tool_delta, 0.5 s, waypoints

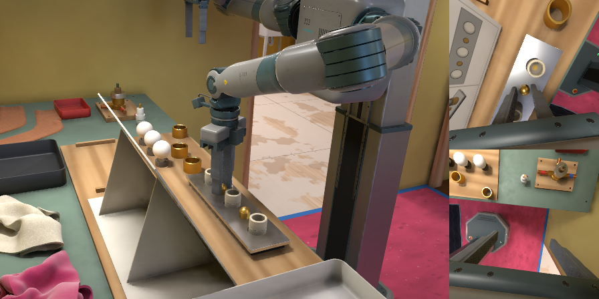R -94 264 1657, 0 100 0, -39 0 92, 128. L 16 514 989, 1 100 0, 54 0 84, 34. Base. Camera 567, 2 39 92, 100 -4 0

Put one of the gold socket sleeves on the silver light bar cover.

R500500500500500500500 L518511446501500490500 B500500500
